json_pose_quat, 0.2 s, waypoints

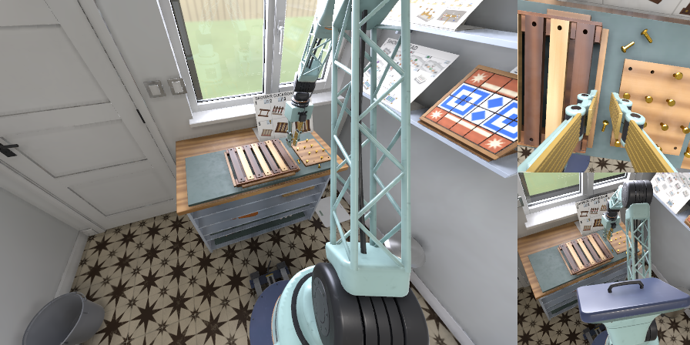R 784 -270 109, -1 2 -100, 1 -100 -2, 24. Camera 55 185 749, 64 -21 -74, -32 -95 0
{"arm": {"position": [0.784, -0.270, 0.109], "rotation": [0.010, -1.000, -0.003, 0.003], "gripper": 0.024}}

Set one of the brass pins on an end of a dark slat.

{"arm": {"position": [0.786, -0.306, 0.104], "rotation": [0.002, -1.000, -0.002, 0.001]}}
